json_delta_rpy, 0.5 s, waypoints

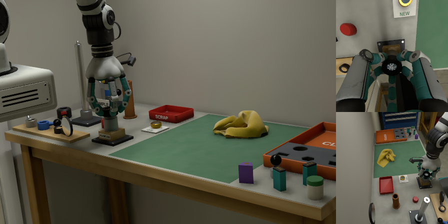R 487 209 93, 1 0 -100, -79 -62 -1, 43, tips 0 -30 147, 28 -9 147, 17 23 147, -17 24 147, -28 -9 147. Base. Camera -351 -1066 469, 61 75 -25, 76 -65 -8

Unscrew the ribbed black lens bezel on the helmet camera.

{"arm": {"position": {"x": 0.1, "y": -0.2, "z": 0.3}, "rotation": {"roll": -0.1, "pitch": 0.2, "yaw": 38.0}, "grip": 0.16, "thumb": {"thumb_x": 0.0, "thumb_y": 12.9, "thumb_z": -5.5}, "index": {"index_x": -16.3, "index_y": 5.0, "index_z": -7.5}, "middle": {"middle_x": -9.3, "middle_y": -12.3, "middle_z": -7.0}, "ring": {"ring_x": 10.1, "ring_y": -15.2, "ring_z": -8.2}, "little": {"little_x": 14.3, "little_y": 4.0, "little_z": -7.0}}}
